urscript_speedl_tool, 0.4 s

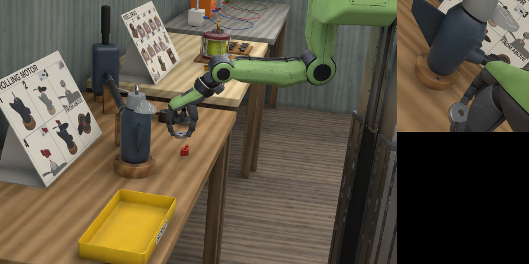R -11 628 1638, 0 100 0, -100 0 2, 18, tips 15 23 124, 15 68 125, 7 44 63, -10 42 56. Base. Camera 726, 2 36 93, 100 -7 0

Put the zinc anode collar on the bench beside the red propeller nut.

speedl(in_tool([-0.001, 0.000, 0.166, 0.01, 0.00, -0.05]), a=5)
rq_move(247)
set_thumb([0.000, 0.000, 0.000])
set_index([0.000, 0.000, 0.000])
set_middle([0.000, 0.002, -0.002])
set_ring([0.000, 0.002, 0.000])
set_base([0.000, 0.000, 0.000])
